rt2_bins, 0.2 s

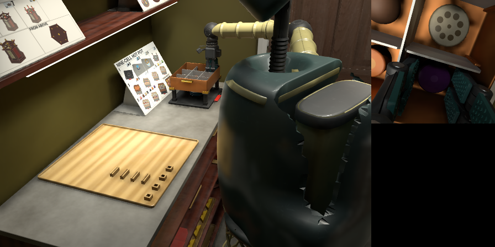R 852 -574 127, -1 0 -100, 46 -89 0, 44. Base. Camera -477 794 828, 66 -58 -47, -67 -74 -3

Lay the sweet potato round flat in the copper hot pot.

0 127 128 145 128 128 128 151 128 128 128
